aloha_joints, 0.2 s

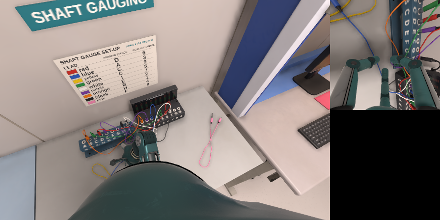R joints -2 -5 111 34 -113 22, 397 116 945, 48 34 -81, 86 -38 35, 30, tips 0 -24 152, 20 12 152, -20 12 153. Torso joints 823. Base. Camera 100 -14 1706, 55 -11 -83, -20 -98 0
[-0.039, -0.086, 1.945, 0.591, -1.977, 0.384, 0.21, 0.000, -0.024, 0.152, 0.020, 0.012, 0.152, -0.020, 0.012, 0.153, 0.823, 0.000, 0.000, 0.000]

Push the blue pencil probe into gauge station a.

[-0.076, -0.046, 1.861, 0.712, -1.986, 0.578, 0.20, 0.000, -0.024, 0.152, 0.020, 0.012, 0.152, -0.020, 0.012, 0.153, 0.823, 0.000, 0.000, 0.000]
